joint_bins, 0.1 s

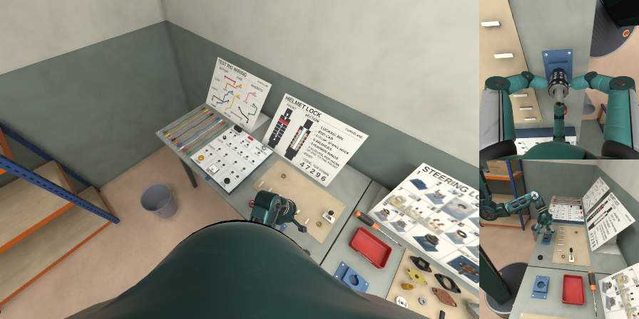R joints 22 -8 118 -32 -87 -128, 320 -161 67, 0 0 -100, -19 98 0, 41, tips 0 -29 136, 25 14 136, -25 14 137. Torso joints 749. Base. Camera 102 -2 833, 57 -1 -82, -2 -100 0

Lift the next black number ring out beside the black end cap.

128 128 128 128 128 128 70 128 128 128 128 128 128 128 128 128 128 128 128 128
